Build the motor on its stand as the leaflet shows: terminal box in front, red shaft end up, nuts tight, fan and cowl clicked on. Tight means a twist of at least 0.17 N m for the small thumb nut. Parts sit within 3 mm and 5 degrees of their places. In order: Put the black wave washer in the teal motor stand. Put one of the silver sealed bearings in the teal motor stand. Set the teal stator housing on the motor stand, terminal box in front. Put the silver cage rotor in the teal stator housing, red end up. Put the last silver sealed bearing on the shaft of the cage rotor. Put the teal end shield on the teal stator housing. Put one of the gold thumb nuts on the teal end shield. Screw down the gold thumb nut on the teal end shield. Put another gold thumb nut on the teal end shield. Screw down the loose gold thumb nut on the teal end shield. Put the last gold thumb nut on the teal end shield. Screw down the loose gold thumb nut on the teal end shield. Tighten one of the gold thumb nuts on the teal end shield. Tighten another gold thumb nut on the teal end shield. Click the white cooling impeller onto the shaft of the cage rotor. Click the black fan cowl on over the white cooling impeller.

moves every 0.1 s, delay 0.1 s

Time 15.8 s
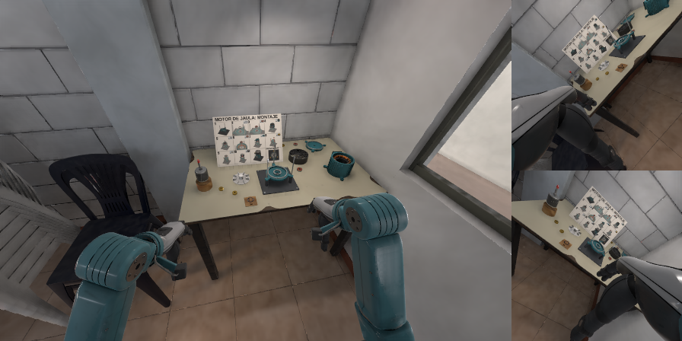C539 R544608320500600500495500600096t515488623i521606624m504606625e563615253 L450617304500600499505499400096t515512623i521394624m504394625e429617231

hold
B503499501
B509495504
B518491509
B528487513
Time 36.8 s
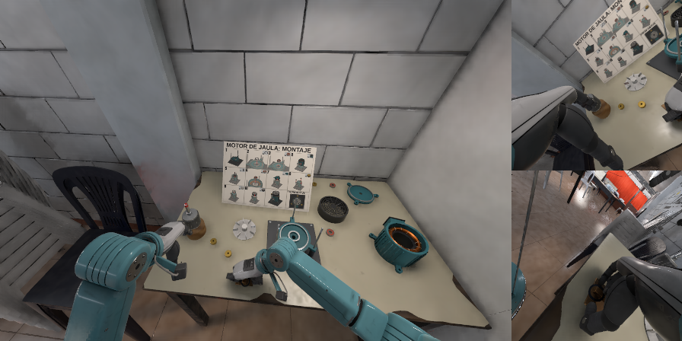C539 R492665303500600500400500509025t517519606i516575607m506543574e570612258 L451616306500600499504499400096t515512623i521394624m504394625e428616234

Ri501495500
Ri500495500
Rt500501500
Rt500503501i500496501
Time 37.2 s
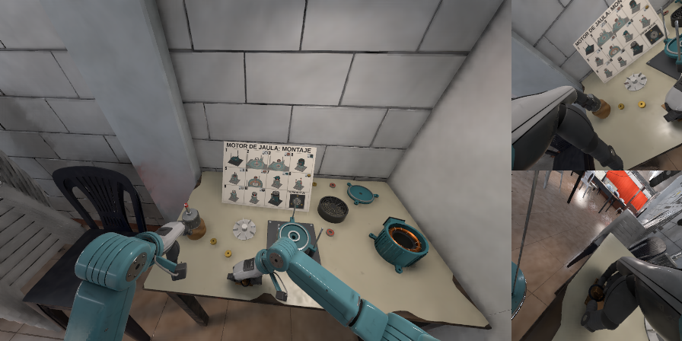C539 R492665303500600500400500509018t517523606i517569607m506543574e570612258 L451616306500600499504499400096t515512623i521394624m504394625e428616234

Ri500496501
Rt501504500i500500501
R500501500t500501499i500498499
Rt501503499i501497499m500500497
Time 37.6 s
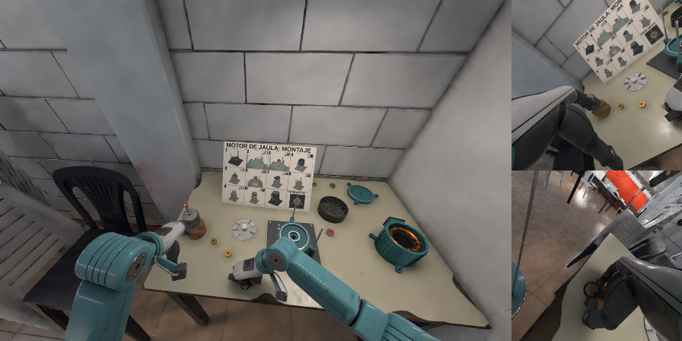C539 R492665303500600500400500509014t517526607i517566608m506543574e570612258 L451616306500600499504499400096t515512623i521394624m504394625e428616234

Rt500502499
Rt500502499i500497499m500500497
Rt500502499i500497499m500500497
Rm500500497
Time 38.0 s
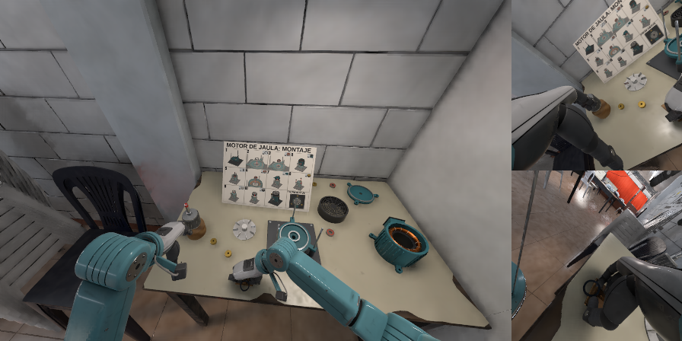C539 R492665303500600500400500509010t517529605i518564607m506543571e570612258 L451616306500600499504499400096t515512623i521394624m504394625e428616234

Rt500502500i500497500m500500497
Rm500500498
Rt500498501i500501500m500500501
R501500500t500493502i499507500m500500504
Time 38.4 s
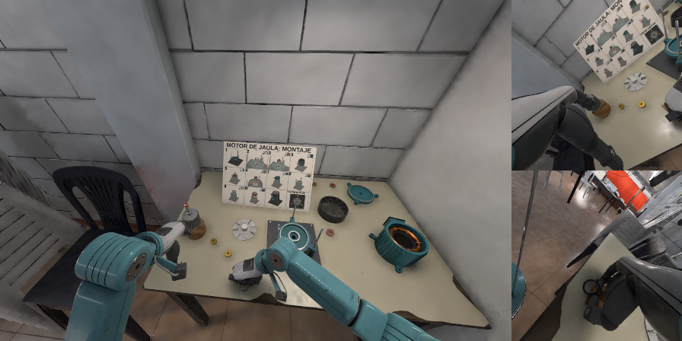C539 R492665303500600500400500509007t517531605i518562607m506544567e570612258 L451616306500600499504499400096t515512623i521394624m504394625e428616234

Rt500491501i499510500m500500506
R500499500t500492502i499510501m500500505
R500498500t499494501
R500497500t499497500i499504501
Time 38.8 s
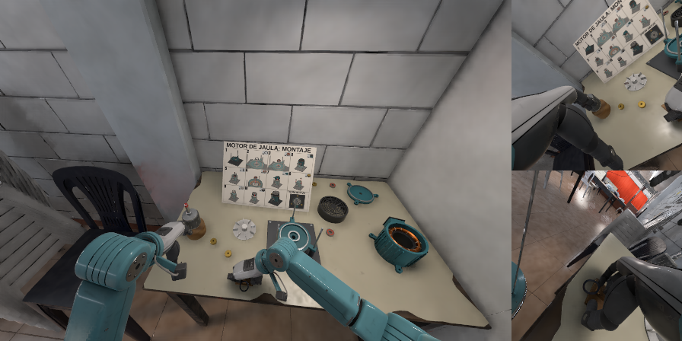C539 R492665303500600500400500509020t517523607i517571607m506543573e570612258 L451616306500600499504499400096t515512623i521394624m504394625e428616234

R500495500i500501500
R499492499t500500499i500499500
R498492496
R497493492
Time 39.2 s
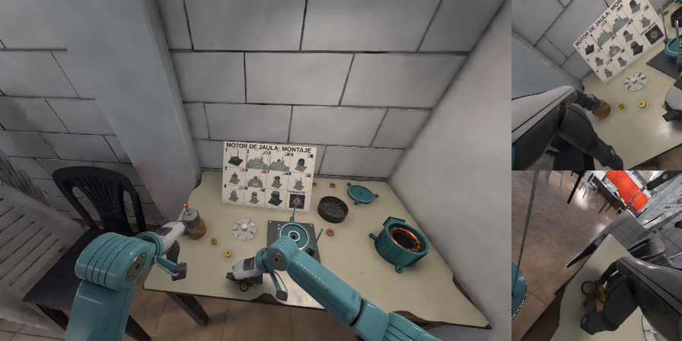C539 R492663303500600500400500509024t516520607i516575608m506543574e571612258 L451616306500600499504499400096t515512623i521394624m504394625e428616234

R497496491
R497498493
R498500496
hold
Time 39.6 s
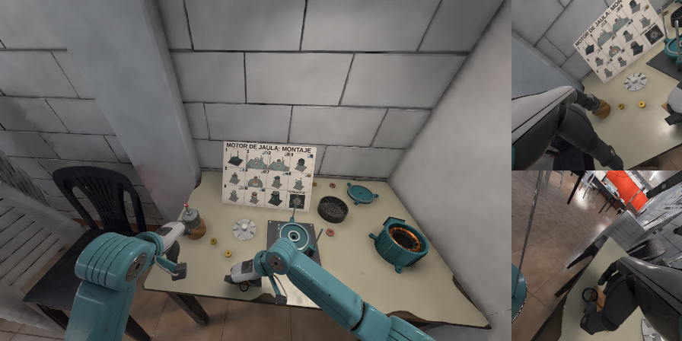C539 R491661300500600500400500509023t517520606i517573608m506543574e571613256 L451616306500600499504499400096t515512623i521394624m504394625e428616234

hold
Rt500502500i500497500
Rt501507500i501491500
Rt501512500i501488500
Ri502488500
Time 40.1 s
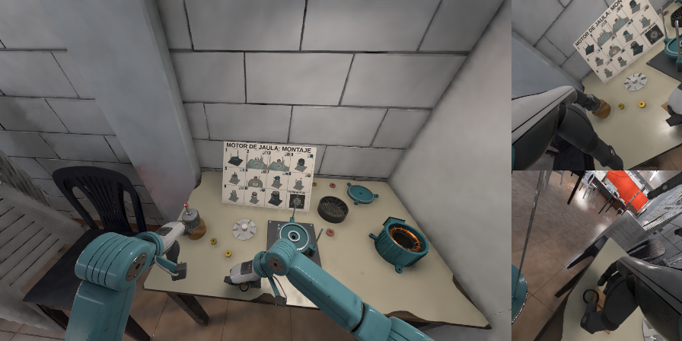C539 R491661300500600500400500509019t517522606i517570608m506543574e571613256 L451616306500600499504499400096t515512623i521394624m504394625e428616234

Rt501507500i501495500
Rt500504500i500495500
Rt500504500i500497500
Rt500496499i501496499
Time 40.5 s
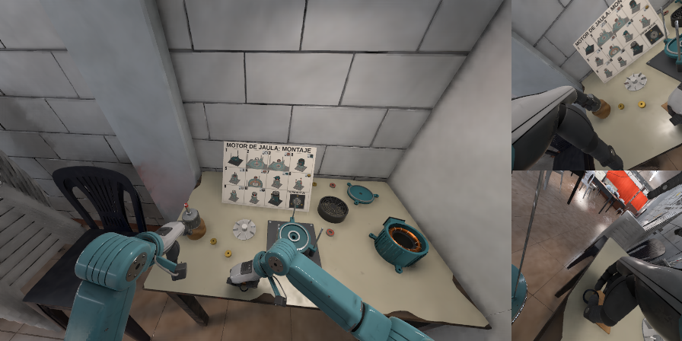C539 R491661300500600500400500509003t518533607i518560608m507543574e571613256 L451616306500600499504499400096t515512623i521394624m504394625e428616234

Rt501504496i502491495m500500498
Rt500502500i500500499m499500500
Rt500502501i499503501m500500501
Ri499503502
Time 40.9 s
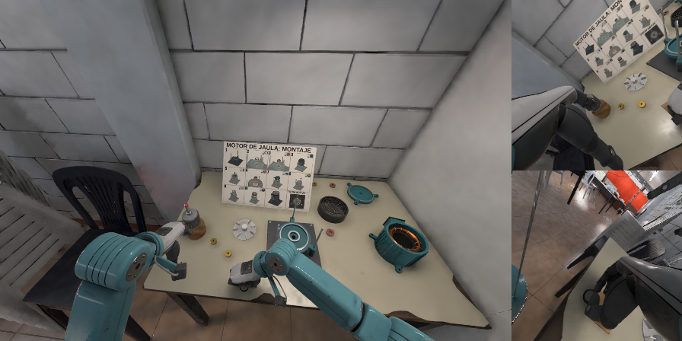C539 R491661300500600500400500509000t518536605i520553605m506543573e571613256 L451616306500600499504499400096t515512623i521394624m504394625e428616234

Rt500504497i501495498m500500498
Rt500501500i500501501m499500500
hold
R500503500m500500501
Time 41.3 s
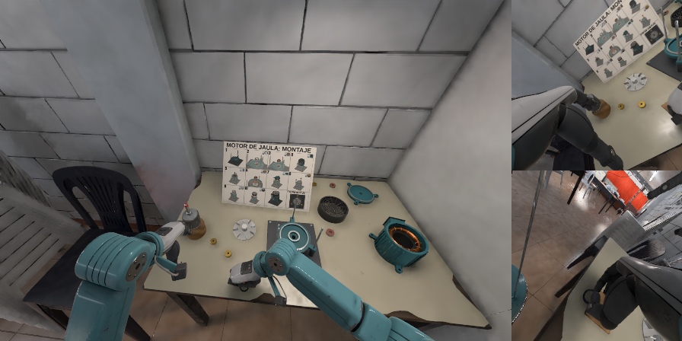C539 R491661300500600500400500509000t518538605i519554606m506543573e571613256 L451616306500600499504499400096t515512623i521394624m504394625e428616234

R500505500
R499506500
R499506500
hold
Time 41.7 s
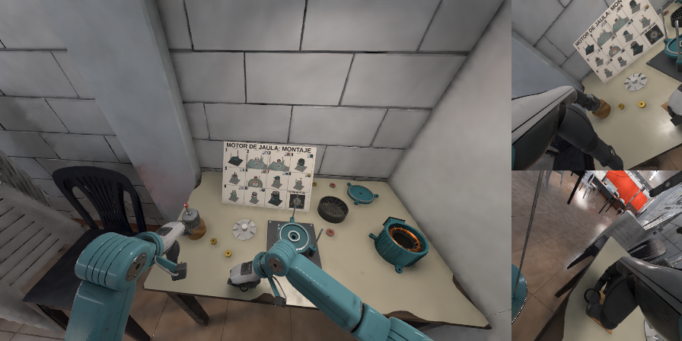C539 R491662300500600500400500509000t518537606i519557608m506543574e571613256 L451616306500600499504499400096t515512623i521394624m504394625e428616234

hold
hold
hold
hold
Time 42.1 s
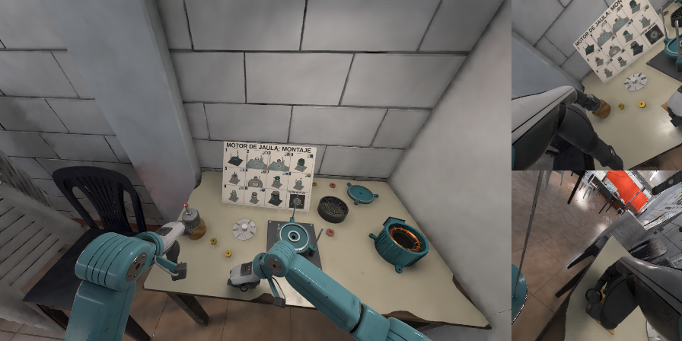C539 R491663300500600500400500509000t518537606i519557608m506543574e570613256 L451616306500600499504499400096t515512623i521394624m504394625e428616234

hold
R500501500
hold
R500502499
R500501498
R500501498
R500500498
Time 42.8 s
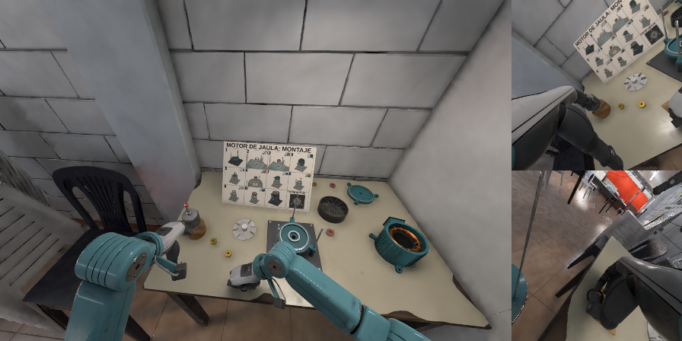C539 R491664299500600500400500509000t518537606i519557608m506543574e570613255 L451616306500600499504499400096t515512623i521394624m504394625e428616234

R500500498
R500500498
R500501498
hold
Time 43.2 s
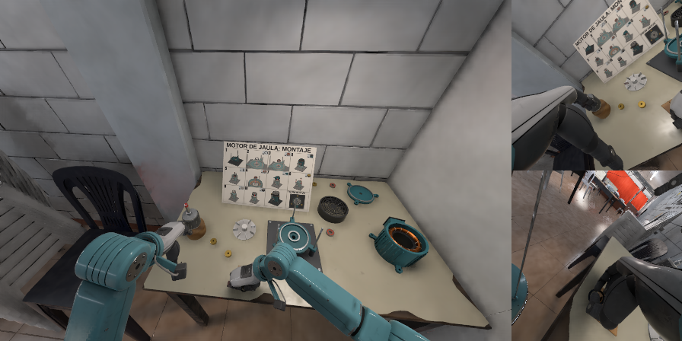C539 R491664298500600500400500509000t518537606i519557608m506543574e571613255 L451616306500600499504499400096t515512623i521394624m504394625e428616234

hold
hold
R499500501
R499500504
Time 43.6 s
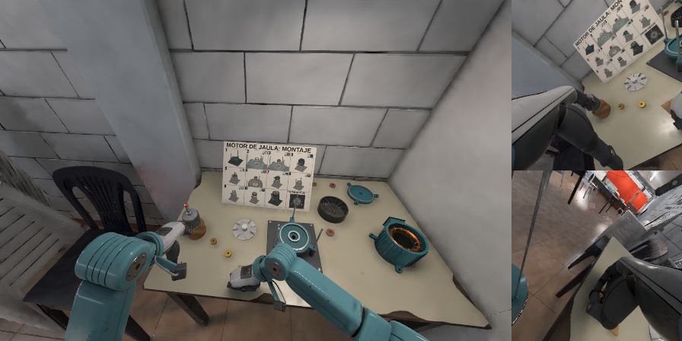C539 R491664298500600500400500509000t518537606i519557608m506543574e571613255 L451616306500600499504499400096t515512623i521394624m504394625e428616234

R499500505500501500500
R500501504
R500503501
R500504500
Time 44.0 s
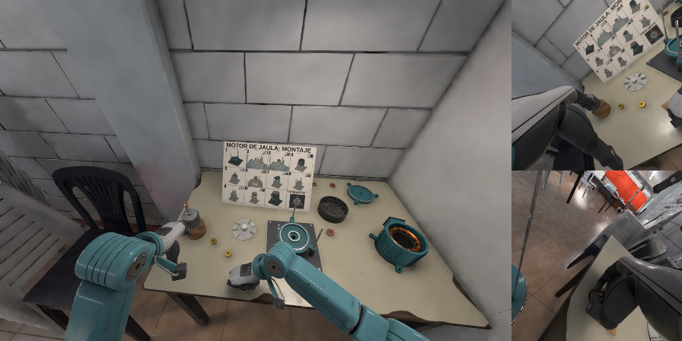C539 R490664300500600500401500510000t518537606i519557608m506543574e570613255 L451616306500600499504499400096t515512623i521394624m504394625e428616234

R500500500
Rt499500501
hold
hold
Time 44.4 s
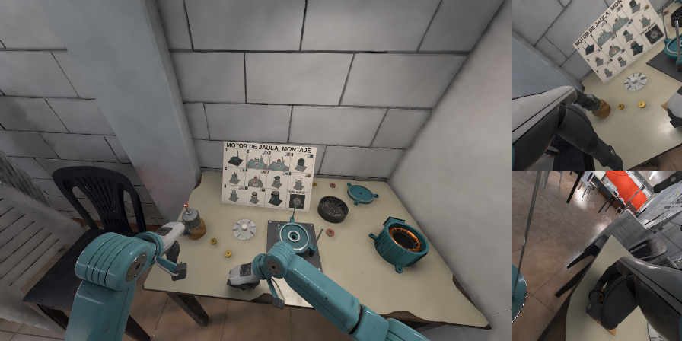C539 R491663298500600500400500510000t518537606i519557608m506543574e572612254 L452615304500600499504499400096t515512623i521394624m504394625e430615231

hold
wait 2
R500501498500499500500
R500503497
R500504496
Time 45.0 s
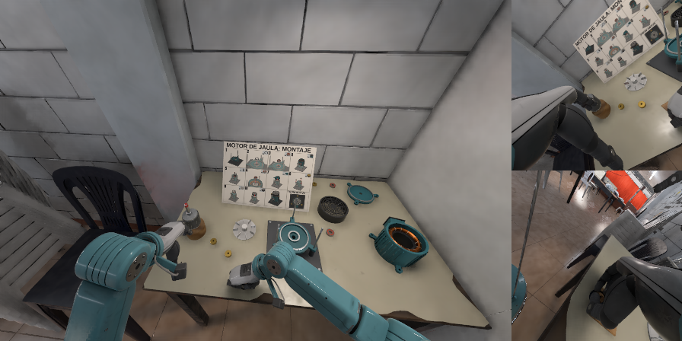C539 R490664299500600500400500510000t517537607i519557608m506543574e570613255 L451616306500600499504499400096t515512623i521394624m504394625e428616234

R500504495t501499500
R500503494
R500502495
R498500495
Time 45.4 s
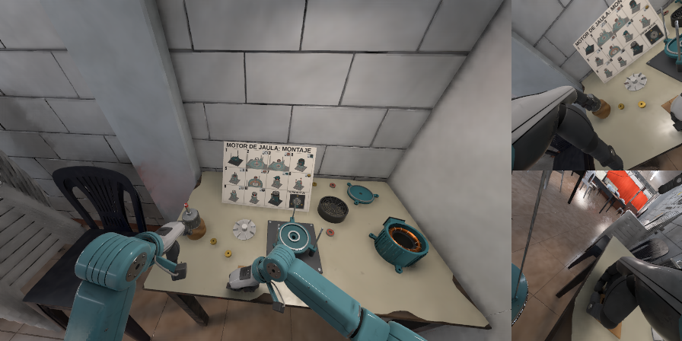C539 R490665298500600500400500509000t518537606i519557608m506543574e570613254 L451616306500600499504499400096t515512623i521394624m504394625e428616234

R497501496
hold
R499500499
hold
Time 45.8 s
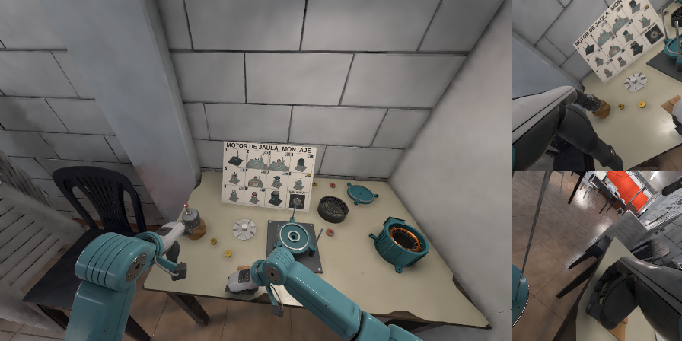C539 R489666296500600500400500509000t518537606i519557608m506543574e570614253 L451616306500600499504499400096t515512623i521394624m504394625e428616234

R500500500
R500500500
R500496500
R500491500
R498486503t500494500i499506500
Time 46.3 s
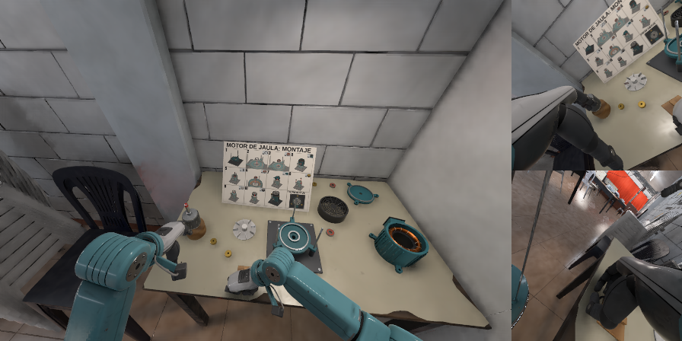C539 R489664296500600500400500509000t518537606i519557608m506543574e570614253 L451616306500600499504499400096t515512623i521394624m504394625e428616234

R494483506t499488500i498512499
R492484507t499485501i498516500
R494489505t498488500
R497494503t499493500i499506500
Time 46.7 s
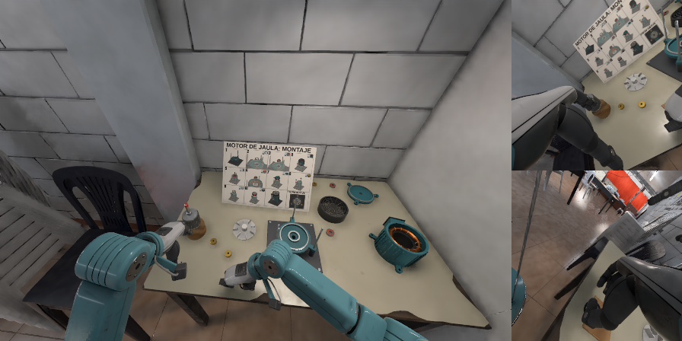C539 R487658298500600500400500509018t517524607i517571608m506543574e569613256 L451616306500600499504499400096t515512623i521394624m504394625e428616234

hold
hold
R499500500
R495500502500500501500t499494502i499506502
R491499505501500503500t499494503i499506503
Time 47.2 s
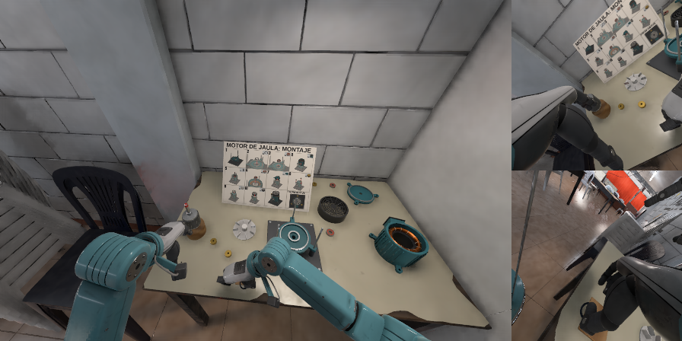C539 R486657299500600500400500509025t516519607i516574608m506543574e568613257 L451616306500600499504499400096t515512623i521394624m504394625e428616234

R490499506501500504500
R491499504500500503500
R495499502
hold
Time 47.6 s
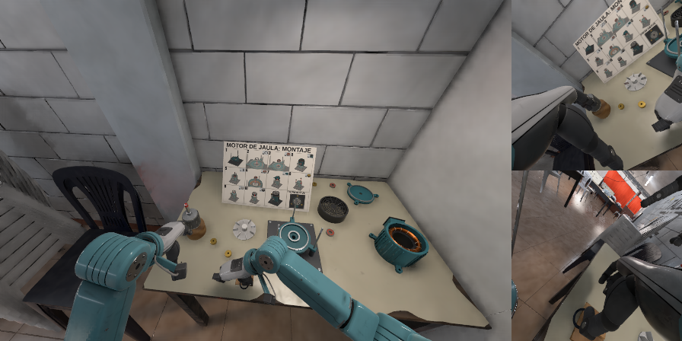C539 R482657300496600501401496509033t516514610i515580611m506543574e565613258 L451616306500600499504499400096t515512623i521394624m504394625e428616234

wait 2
Rt500498503i499503504
Rt503492510i499511511
Rt500483514i500519513
Rt500479509i501517508
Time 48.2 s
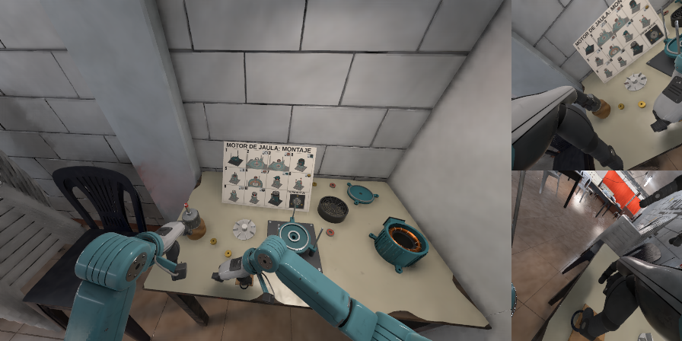C539 R482657301495600501401495509039t516511614i514585616m506543574e565613258 L451616306500600499504499400096t515512623i521394624m504394625e428616234

Rt498484503i501512501
Rt500492500
Rt499497500i500503500
Rt499498500
